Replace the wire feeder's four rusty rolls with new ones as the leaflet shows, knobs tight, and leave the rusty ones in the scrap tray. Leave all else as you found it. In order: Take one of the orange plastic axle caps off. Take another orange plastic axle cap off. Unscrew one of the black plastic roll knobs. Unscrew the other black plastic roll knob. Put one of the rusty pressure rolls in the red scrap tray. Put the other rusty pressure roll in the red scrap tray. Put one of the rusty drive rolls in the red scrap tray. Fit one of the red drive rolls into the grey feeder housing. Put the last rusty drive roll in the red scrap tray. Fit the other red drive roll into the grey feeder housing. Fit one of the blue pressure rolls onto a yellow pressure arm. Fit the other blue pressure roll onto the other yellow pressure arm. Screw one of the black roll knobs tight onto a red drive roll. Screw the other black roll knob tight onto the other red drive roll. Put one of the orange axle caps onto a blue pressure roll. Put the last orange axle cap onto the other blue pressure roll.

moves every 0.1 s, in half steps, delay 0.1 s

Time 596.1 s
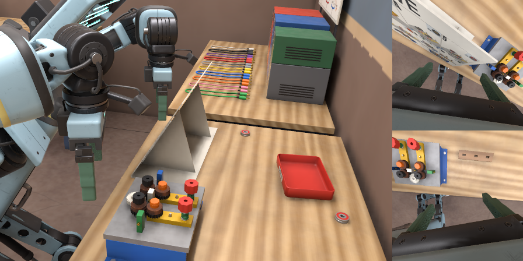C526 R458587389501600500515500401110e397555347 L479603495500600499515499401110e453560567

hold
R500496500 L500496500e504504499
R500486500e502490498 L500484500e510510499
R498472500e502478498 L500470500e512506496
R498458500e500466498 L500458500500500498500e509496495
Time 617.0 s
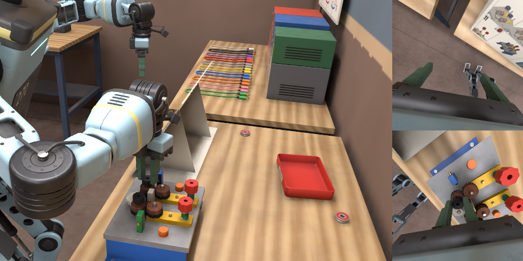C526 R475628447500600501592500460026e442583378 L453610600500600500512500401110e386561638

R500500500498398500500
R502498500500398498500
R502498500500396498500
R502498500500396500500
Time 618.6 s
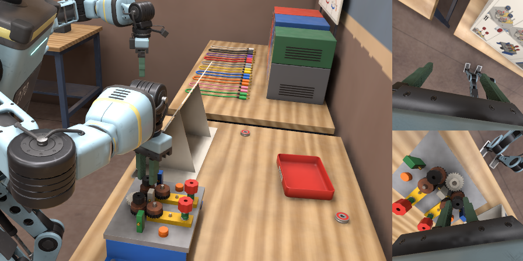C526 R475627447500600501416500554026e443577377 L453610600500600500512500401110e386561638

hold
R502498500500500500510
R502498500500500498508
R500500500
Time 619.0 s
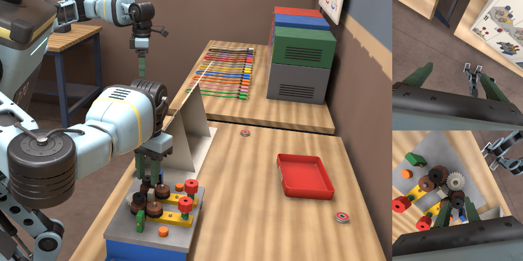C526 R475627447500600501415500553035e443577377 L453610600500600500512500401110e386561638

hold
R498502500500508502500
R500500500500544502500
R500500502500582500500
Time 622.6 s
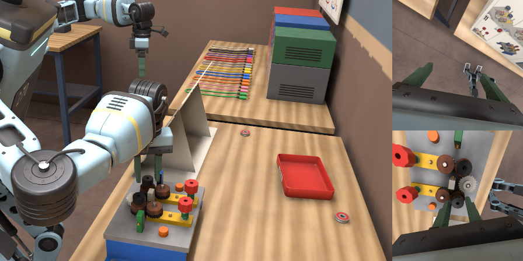C526 R475627447500600501403500477034e442588379 L453610600500600500512500401110e386561638

R500500500
hold
R500500500500494500500
R500500500500458500500
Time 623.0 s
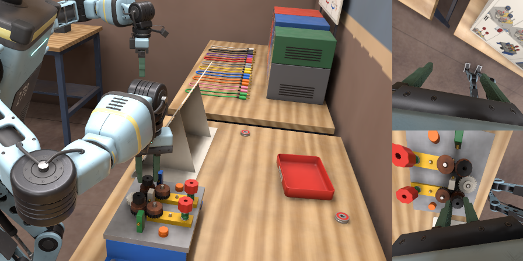C526 R475627447500600501403500476027e442587379 L453610600500600500512500401110e386561638

R500500500500418500500
R500500500500398500500
R498500498500396500500
R498500498500396500500
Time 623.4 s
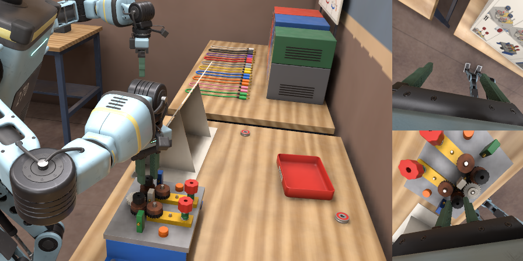C526 R475627447501600501434501425027e442587379 L453610600500600500512500401110e386561638

R498500498500396500500e501486496
R498500498500396500500
R498500498500396500500
R499500496500396500500
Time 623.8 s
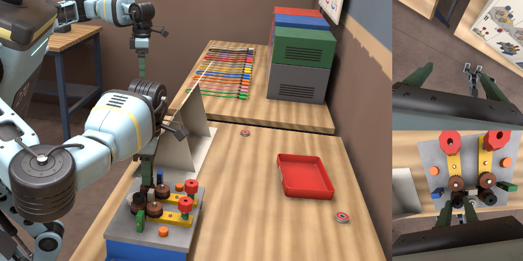C526 R475627447501600501506501400027e442584378 L453610600500600500512500401110e386561638

R499500496500396500500
R499500496498396500500
R499500496498396500500e502486498
R499500496498396500500
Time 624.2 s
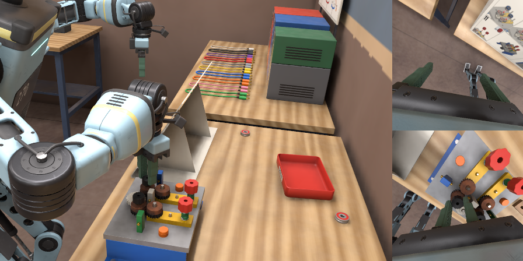C526 R475627447500600501575501434027e442583378 L453610600500600500512500401110e386561638

R499500496498396500500
R501500496498398500500
R501500496498396500500
R501500496500396500500
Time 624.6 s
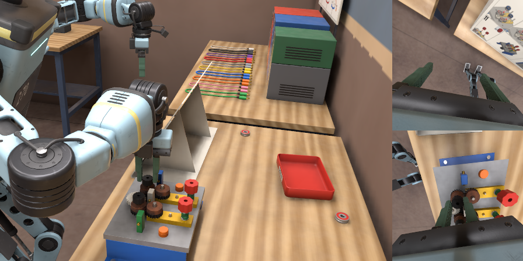C526 R475627447500600501600500506027e442581377 L453610600500600500512500401110e386561638

R501500496500398500500
R501500496498396498500e502486498
R502500498498396498500
R502500498500396498500
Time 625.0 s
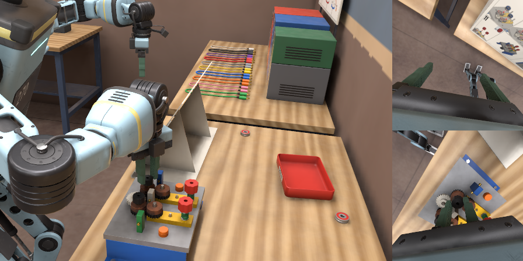C526 R475627447500600501566499575027e443580377 L453610600500600500512500401110e386561638

R504498497500398500500
R502498498500396500500
R502498498500396498500
R502498498500396498500
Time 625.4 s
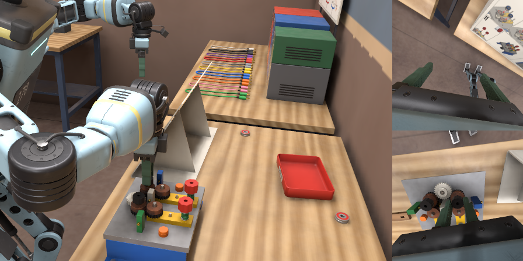C526 R475627447500600501495499600027e443579377 L453610600500600500512500401110e386561638

R502498500500396500500e502488498
R502498500500396500500
R502498500500404500500
R502498500500438500500
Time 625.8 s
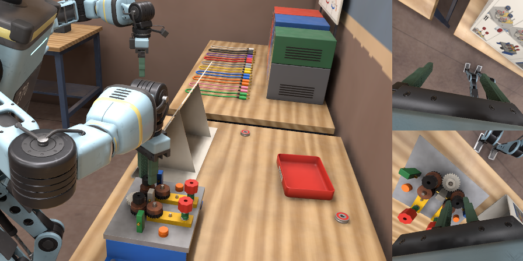C526 R475627447500600501426499567027e443577377 L453610600500600500512500401110e386561638

hold
hold
hold
R502498500500500500510
R502498500500500500507
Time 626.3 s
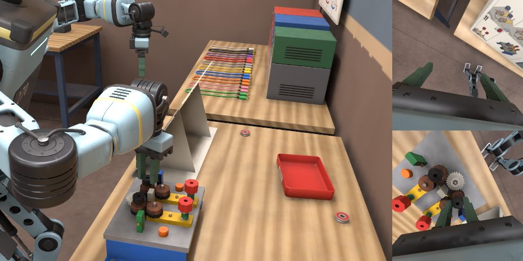C526 R475627447500600501415500553027e443577377 L453610600500600500512500401110e386561638

hold
hold
R500500500500524500500
R500502498500566500500
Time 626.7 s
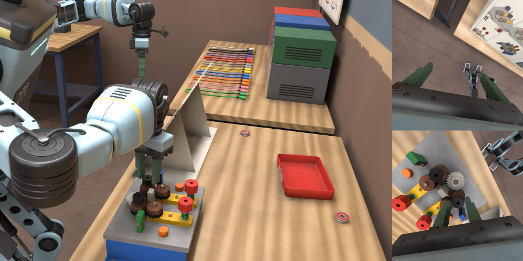C526 R475627447500600501415500552034e443577377 L453610600500600500512500401110e386561638

R498502498500594500500
R498500500500602500500e500502500
R500500500500604500500
R500500498500604500500
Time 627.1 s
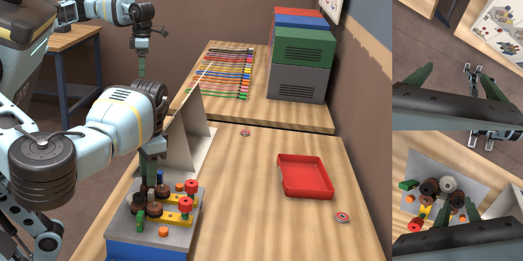C526 R475627447500600501461499592034e443578377 L453610600500600500512500401110e386561638

R500500498500604500500
R500500500500604500500
R500500502500602500500e500500502
R500500500500604500500
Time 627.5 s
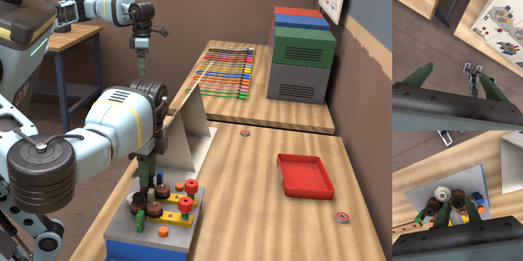C526 R475627447500600501537499593034e443579377 L453610600500600500512500401110e386561638

R500500500500604500500
R500502500498604500500
R500500500500604500500
R500500500500602500500e500502500
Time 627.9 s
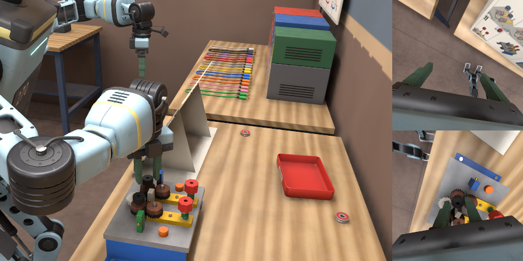C526 R475627447500600501592500539034e442580377 L453610600500600500512500401110e386561638

R500500500500604500500
R500500500500604500500
R500500500500604500500
R500500500500602500500
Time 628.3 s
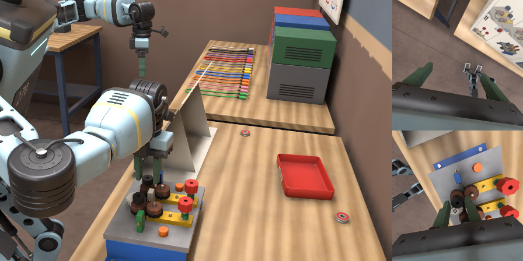C526 R475627447500600501593500463034e442582378 L453610600500600500512500401110e386561638

R500500500500604500500e500504500
R500502500500604500500
R500500500500602500500
R500500500500604500500
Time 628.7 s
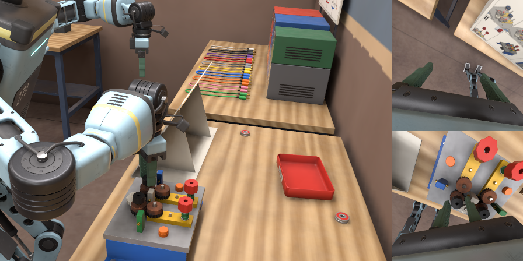C526 R475627447500600501540500408034e442583378 L453610600500600500512500401110e386561638

R500500500500604500500e498504500
R500500500500604500500
R500500500502604500500
R498502500502604500500
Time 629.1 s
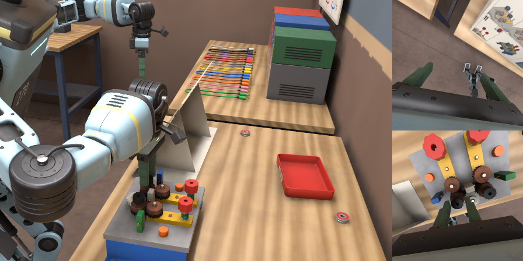C526 R475627447500600500463501407034e442585379 L453610600500600500512500401110e386561638

R500500500500604500500e500506502
R500500502500604500500
R500500502500580500500
R500500500500538500500
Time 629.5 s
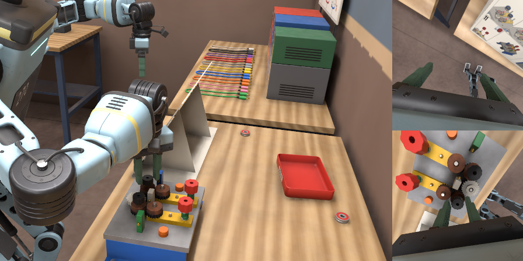C526 R475627447500600501408501460034e442587379 L453610600500600500512500401110e386561638

hold
hold
hold
R500500500500500500466
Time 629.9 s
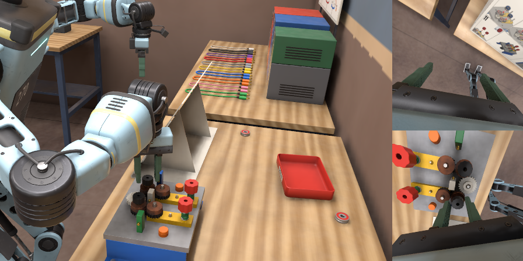C526 R475627447500600501403501476034e441588379 L453610600500600500512500401110e386561638

hold
hold
hold
R500500500500476500500
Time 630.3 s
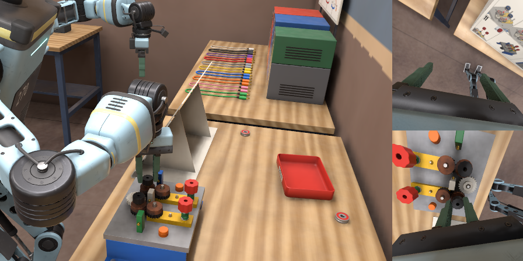C526 R475627447500600501403501476026e441588379 L453610600500600500512500401110e386561638

R500500500500434500500
R500500500500406500500
R500500500500398500500
R500500500500398500500e501486496
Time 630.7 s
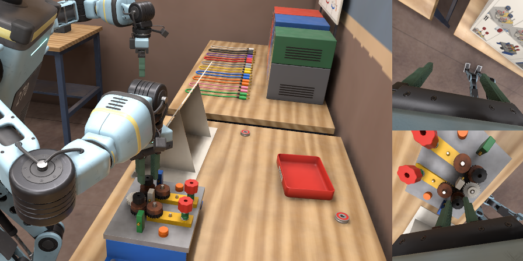C526 R475627447501600501427501431026e442587379 L453610600500600500512500401110e386561638

R500500500500396500500
R500500498500396500500
R500500498500396500500
R498500498500396500500
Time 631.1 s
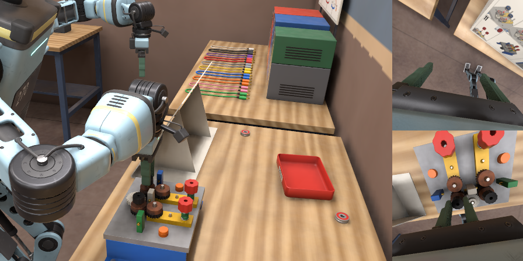C526 R475627447500600501497501400026e442585378 L453610600500600500512500401110e386561638

R498500498500398500500
R500500498500398500500e501486496
R500500498500396500500
R500500498500396500500
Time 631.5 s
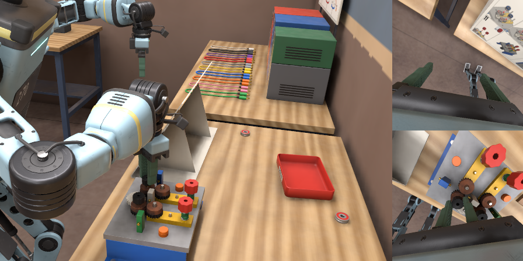C526 R475627447500600501568501427026e442583378 L453610600500600500512500401110e386561638

R500500498500396500500
R499500496500396500500
R499500496500396500500
R499500496500396500500
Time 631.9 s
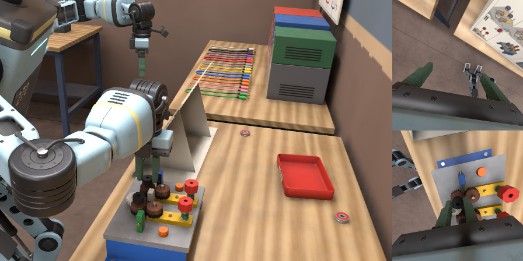C526 R475627447500600501600500496026e442582378 L453610600500600500512500401110e386561638

R499500496500396500500e501488496
R499500496500396500500
R499500496500396500500
R501500496500398498500
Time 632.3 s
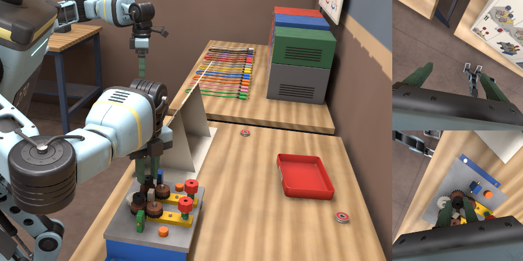C526 R475627447500600501573499568026e443580377 L453610600500600500512500401110e386561638

R502500498500398498500
R502500498500396500500
R502500498500396500500e500488498
R502500498500396498500
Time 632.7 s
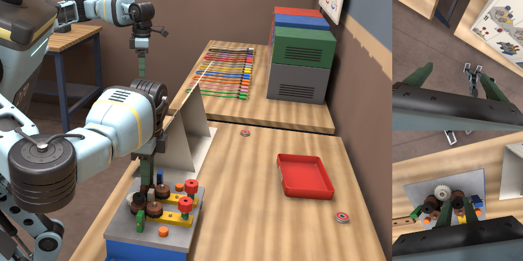C526 R475627447500600501505499600026e443579377 L453610600500600500512500401110e386561638

R502500498500396498500
R502500498500396500500
R502500498500396500500
R502500498500420500500
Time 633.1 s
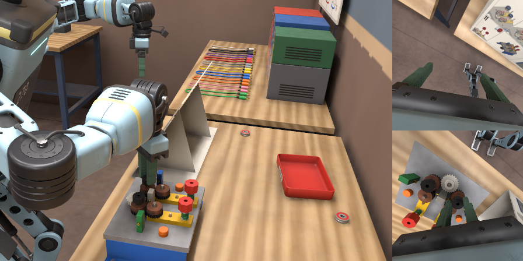C526 R475627447500600501433499574026e443577377 L453610600500600500512500401110e386561638

R502500498500462500500
hold
hold
R500500498500502500510
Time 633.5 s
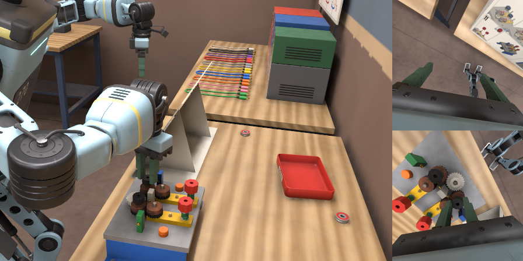C526 R475627447500600501415499553026e443577377 L453610600500600500512500401110e386561638

R500500498500502500508
R500500500
hold
R500500502500506500500
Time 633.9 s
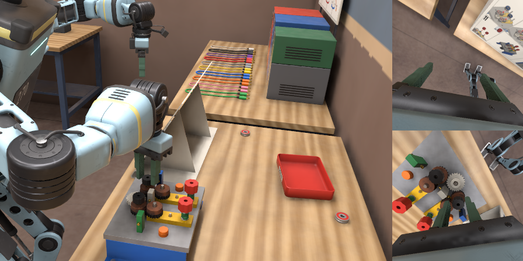C526 R475627447500600501416499554034e443577377 L453610600500600500512500401110e386561638

R500500500500542500500e500496498
R500500500500582500500
R500500500500602500500
R500500500500604500500
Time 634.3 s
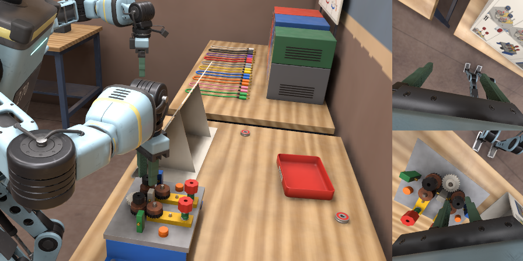C526 R475627447500600501444499583034e443577377 L453610600500600500512500401110e386561638

R500500500500604500500
R500500500500604500500e500502500
R500500500500602500500
R500500500500604500500
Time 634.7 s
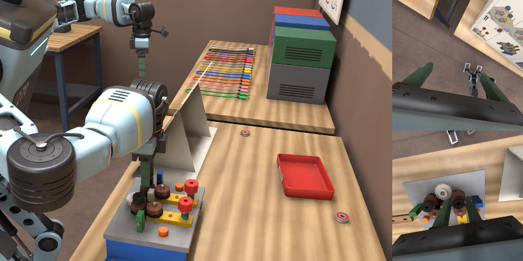C526 R475627447500600501519499598034e443578377 L453610600500600500512500401110e386561638

R500502500500604500500
R500500500500604500500e500502502
R500500500500604500500
R500500500500604500500
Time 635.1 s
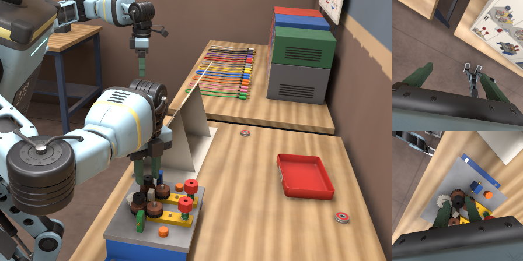C526 R475627447500600501583499556034e442580377 L453610600500600500512500401110e386561638

R500500502500604500500
R500500500500604502500
R500500500500602502500e500502502
R500502500500604500500
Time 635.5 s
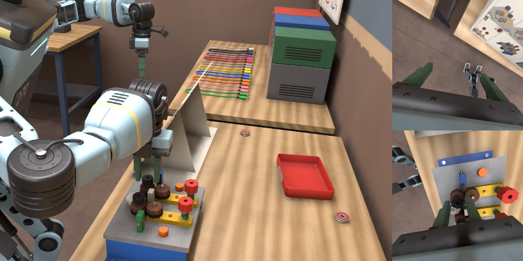C526 R475627447500600501598500481034e442582377 L453610600500600500512500401110e386561638

R500500500500604500500
R498500500500604502500
R500500500500604500500e500506502
R500502500500604500500
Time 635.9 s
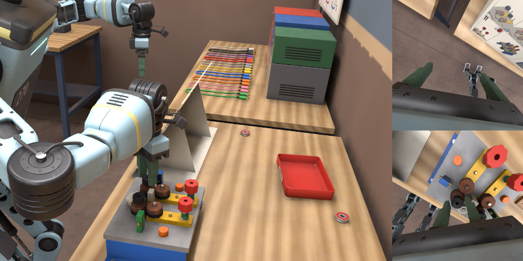C526 R475627447500600501556501417034e442583378 L453610600500600500512500401110e386561638

R500500500500604500500
R500500500500604500500
R500500500500604500500e500502502
R500500500500604502500
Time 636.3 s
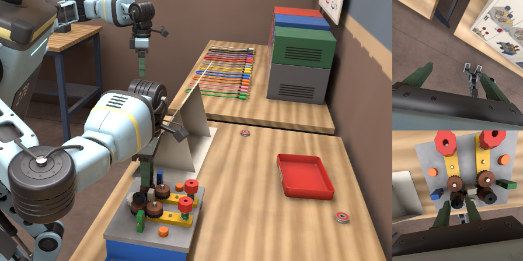C526 R475627447500600501481501402034e442585378 L453610600500600500512500401110e386561638

R500500500500604502500
R500502500500602500500
R500500500500604500500
R500500500500596500500e500504502
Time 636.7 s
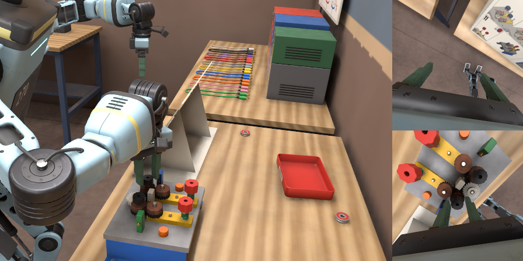C526 R475627447500600501417501444034e442586379 L453610600500600500512500401110e386561638

R500500500500560500500
R500500500500520500500
hold
hold
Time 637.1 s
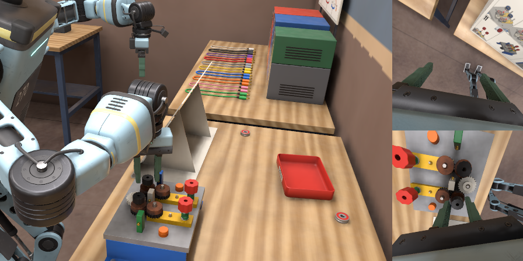C526 R475627447500600501403500477034e441587379 L453610600500600500512500401110e386561638

R500500500500500500466
hold
hold
hold
R500500500500476500500
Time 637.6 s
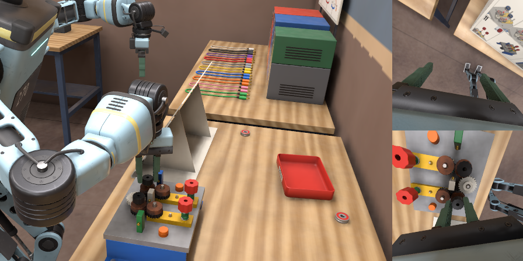C526 R475627447500600501403500478027e441587379 L453610600500600500512500401110e386561638

R500500500500434500500
R500500500500406500500
R500500500500398500500
R500500500500396500500
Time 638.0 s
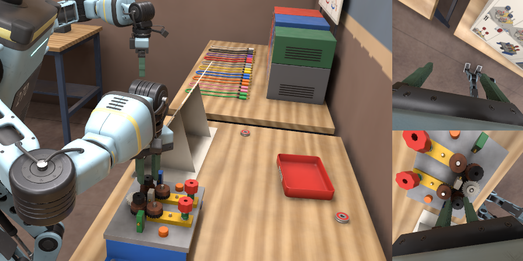C526 R475627447500600501420501440027e442587379 L453610600500600500512500401110e386561638

R500500500500396500500e501486496
R500500500500396500500
R500500500500396500500
R500500500502396500500
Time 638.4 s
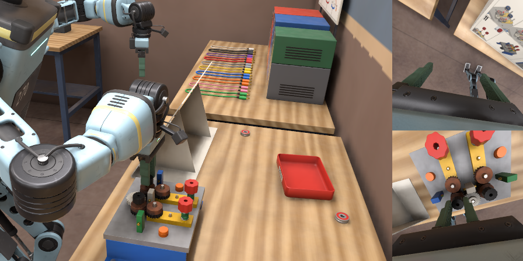C526 R475627447500600501486501401027e442584378 L453610600500600500512500401110e386561638

R500500500502396500500
R498498500502394500500
R498498500502396500500e501488496
R500498500500396500500
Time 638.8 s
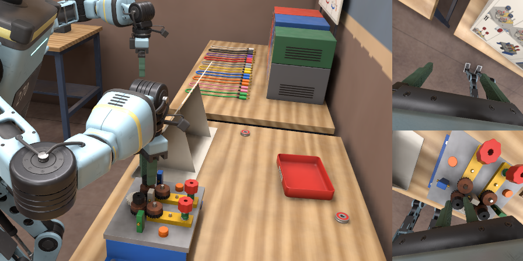C526 R475627447500600501560501420027e442583378 L453610600500600500512500401110e386561638

R500498498500398500500
R500498498500396500500
R500498498500396500500
R500498498500396500500
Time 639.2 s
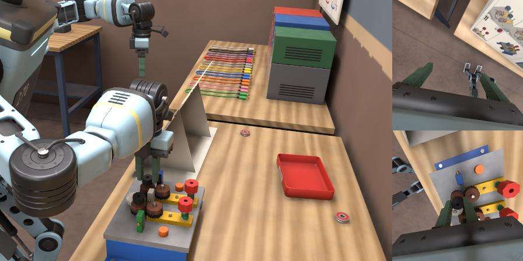C526 R475627447500600501599500486027e443582378 L453610600500600500512500401110e386561638

R500498498500396500500e499486496
R500498498500396500500
R500498498500396500500
R500498498500396500500
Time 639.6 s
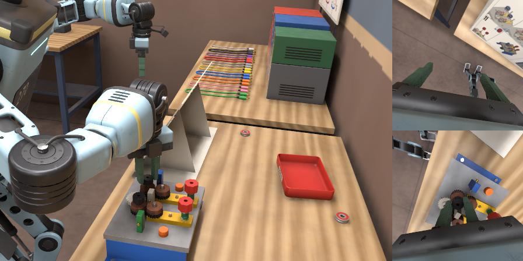C526 R475627447500600501580500560027e443579378 L453610600500600500512500401110e386561638

R500498498500396500500
R500498498500396500500
R500498498500396500500
R500498498502396500500e499488494
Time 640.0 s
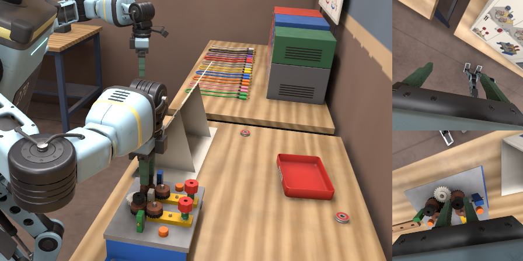C526 R475627447500600501515499599027e443579377 L453610600500600500512500401110e386561638

R500498498502394500500
R500498498500396500500
R500498500500396500500
R500498500502420500500
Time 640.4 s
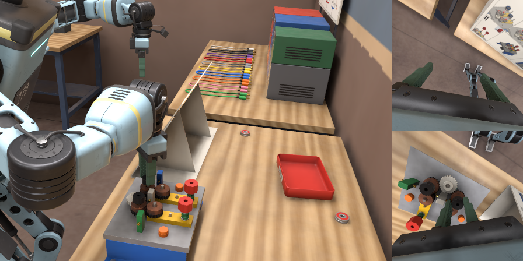C526 R475627447500600501440499580027e443577377 L453610600500600500512500401110e386561638

R500498500500462500500
R500498500500490500500
hold
hold
